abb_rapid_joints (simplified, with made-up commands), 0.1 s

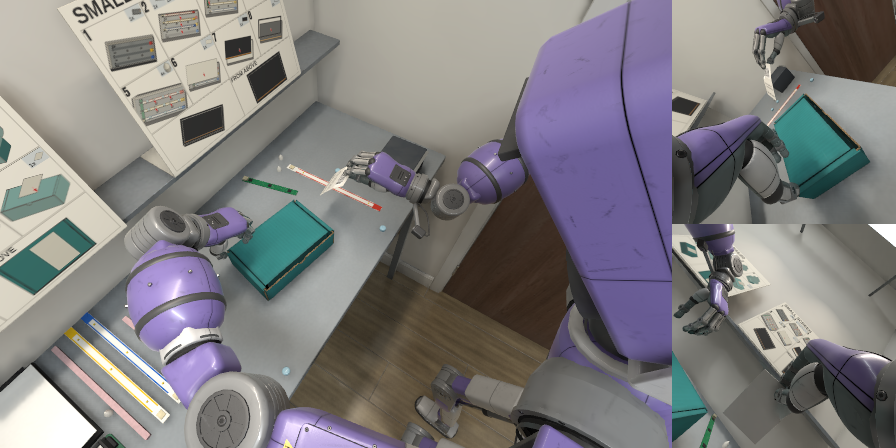R joints 95 66 -104 128 -46 -61 99, 541 -175 1039, 87 1 -49, 46 33 83, 0, tips 18 44 123, 19 54 125, 4 50 124, -11 46 120. L joints 104 25 -76 50 110 -71 -79, 643 104 983, 20 -2 -98, 7 100 0, 39, tips 15 -20 125, 21 -74 125, 4 -74 126, -12 -75 121. Torso joints 450. Base. Camera 246 264 1620, 34 -44 -83, -79 -62 0
T_ROB_R: MoveAbsJ [95.0,65.7,-104.3,128.4,-45.6,-61.0,99.3], v10, fine, tool0;
T_ROB_R: g_MoveTo 0.0;
T_ROB_R: Set_thumb [17.8,44.0,122.6];
T_ROB_R: Set_index [19.3,53.8,125.1];
T_ROB_R: Set_middle [3.9,49.6,124.3];
T_ROB_R: Set_ring [-11.5,46.3,119.9];
T_ROB_L: MoveAbsJ [104.2,25.3,-75.8,50.4,109.9,-70.7,-79.3], v10, fine, tool0;
T_ROB_L: g_MoveTo 39.4;
T_ROB_L: Set_thumb [15.4,-19.8,124.7];
T_ROB_L: Set_index [20.9,-74.2,125.4];
T_ROB_L: Set_middle [4.2,-74.3,125.6];
T_ROB_L: Set_ring [-12.2,-75.0,121.5];
Set_torso [449.8];
Set_base [0.0,0.0,0.0];

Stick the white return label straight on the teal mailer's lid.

T_ROB_R: MoveAbsJ [95.8,55.8,-103.9,125.3,-40.4,-64.5,91.4], v400, fine, tool0;
T_ROB_R: Set_thumb [10.1,56.9,117.3];
T_ROB_R: Set_index [19.6,39.1,118.4];
T_ROB_R: Set_middle [4.5,46.3,123.1];
T_ROB_R: Set_ring [-11.5,46.4,119.9];
T_ROB_L: MoveAbsJ [104.1,25.2,-75.8,50.3,109.9,-70.7,-79.4], v10, fine, tool0;
T_ROB_L: g_MoveTo 39.3;
T_ROB_L: Set_thumb [15.4,-19.7,124.7];
T_ROB_L: Set_index [20.9,-73.9,125.4];
T_ROB_L: Set_middle [4.1,-74.0,125.6];
T_ROB_L: Set_ring [-12.3,-74.8,121.4];
Set_base [0.0,-0.1,0.0];
